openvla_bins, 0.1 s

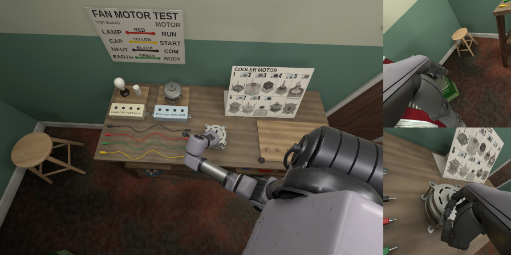R 83 76 929, -1 42 91, 72 -63 30, 0, tips 14 35 108, 21 55 111, 5 44 63, -12 42 56, -28 40 51. L -314 637 536, 0 42 91, 91 38 -18, 96, tips 15 12 123, 26 -105 124, 5 -106 125, -16 -106 122, -40 -102 103. Base. Head -57 65. Camera 953, 0 -42 -91

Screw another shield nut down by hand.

128 127 129 128 110 91 3 128 128 128 128 129 128 128 128 128 128 128 128 128 128 128 128 128 128 128 128 128 255 128 128 128 128 128 128 128 128 128 128 128 128 128 128 128 128 128 128 128 128
